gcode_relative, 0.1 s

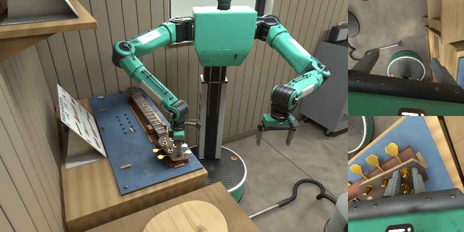R 600 -254 83, 0 1 -100, 100 2 0, 26. L 702 131 197, 0 0 -100, 0 -100 0, 110. Base. Camera 1524 -257 833, -85 -1 -52, 0 100 -2

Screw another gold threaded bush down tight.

T1 G91 G1 X0.0 Y0.0 Z0.0 A0.0 B0.0 C11.2 S26.1
